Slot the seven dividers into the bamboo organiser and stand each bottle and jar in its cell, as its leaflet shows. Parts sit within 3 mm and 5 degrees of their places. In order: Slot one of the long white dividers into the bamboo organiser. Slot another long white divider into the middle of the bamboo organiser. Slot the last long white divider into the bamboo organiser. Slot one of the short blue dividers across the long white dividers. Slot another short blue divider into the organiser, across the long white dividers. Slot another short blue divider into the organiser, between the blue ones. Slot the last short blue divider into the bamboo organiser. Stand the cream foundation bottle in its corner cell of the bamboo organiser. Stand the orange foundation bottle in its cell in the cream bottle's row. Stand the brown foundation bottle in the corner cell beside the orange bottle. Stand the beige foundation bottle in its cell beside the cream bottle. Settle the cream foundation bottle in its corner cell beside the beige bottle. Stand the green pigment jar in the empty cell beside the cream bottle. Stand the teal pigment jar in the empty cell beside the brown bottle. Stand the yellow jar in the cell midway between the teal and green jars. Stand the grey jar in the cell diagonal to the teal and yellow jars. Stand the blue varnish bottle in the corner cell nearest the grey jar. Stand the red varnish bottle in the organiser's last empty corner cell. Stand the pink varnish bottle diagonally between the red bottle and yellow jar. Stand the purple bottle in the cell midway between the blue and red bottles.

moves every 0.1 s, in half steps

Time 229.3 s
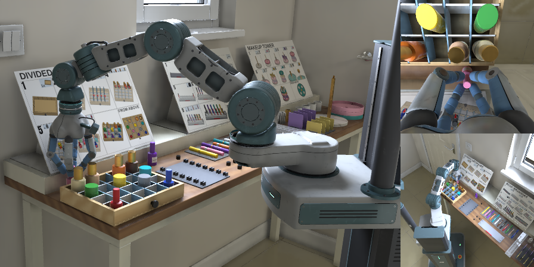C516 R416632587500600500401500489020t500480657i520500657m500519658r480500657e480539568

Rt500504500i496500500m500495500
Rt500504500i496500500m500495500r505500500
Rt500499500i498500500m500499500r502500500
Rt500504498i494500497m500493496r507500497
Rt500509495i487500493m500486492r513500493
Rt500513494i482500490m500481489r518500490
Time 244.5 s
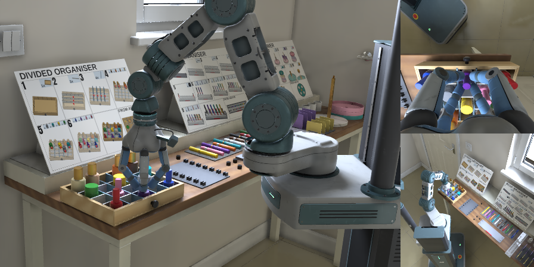C516 R468631565500600500401500490023t500479657i521500657m500521658r480500657e515514548

R500494500i501500500
R500482500t500499500i501500500
R500462500
R500438500
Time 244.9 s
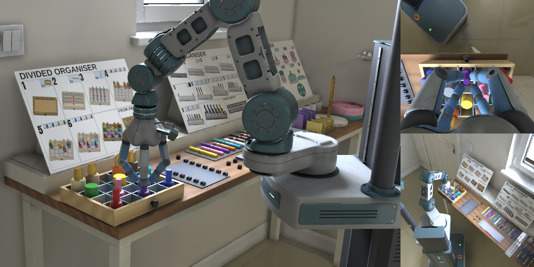C516 R468625565500600500401500490025t500478657i521500657m500522658r478500657e518513547

R498418501
R496404502
R496398505
R494396506
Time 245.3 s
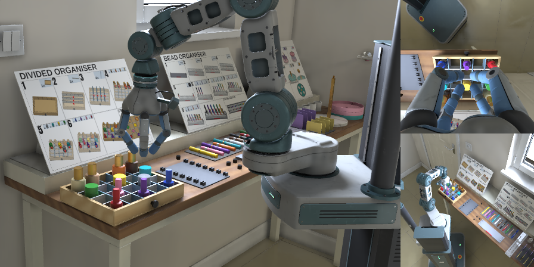C516 R467604566500600500401500490025t500478657i522500657m500522658r478500657e528509544

R493396508
R489396510
R484398513
R480400517
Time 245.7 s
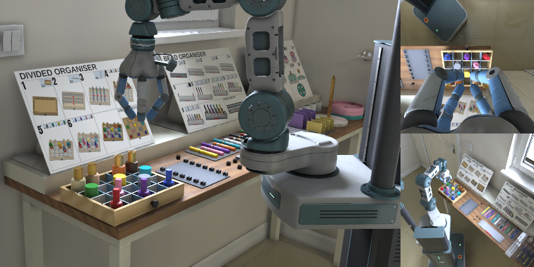C516 R465582568500600500401500490025t500478657i522500657m500522658r478500657e532508544

R474406523
R467414531
R461432537e452508525
R459456538
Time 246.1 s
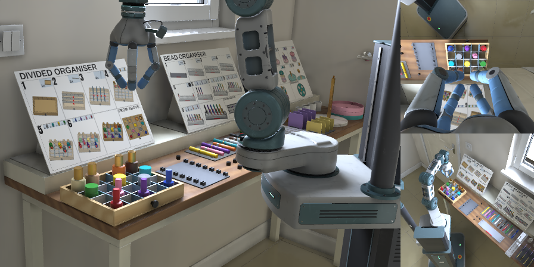C516 R457566574500600500401500490025t500478657i522500657m500522658r478500657e526509548

R466478529
R475492522
R486498512
R493500504
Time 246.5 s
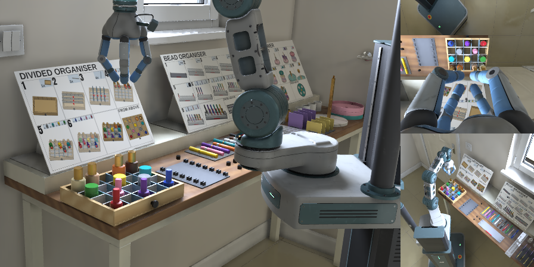C516 R453564578500600500401500490025t500478657i522500657m500522658r478500657e519511552

hold
hold
hold
hold
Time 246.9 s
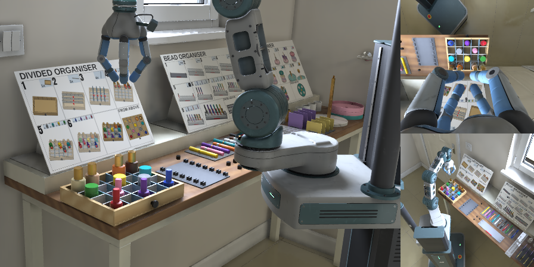C516 R453564578500600500401500490025t500478657i522500657m500522658r478500657e519511553

hold
hold
hold
hold
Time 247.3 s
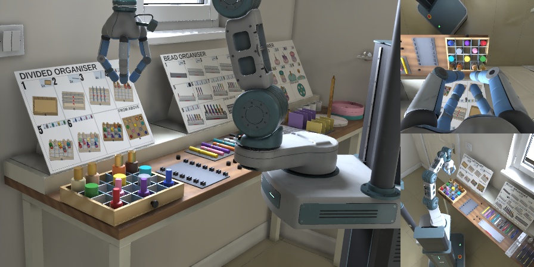C516 R453564578500600500401500490025t500478657i522500657m500522658r478500657e519511553

done
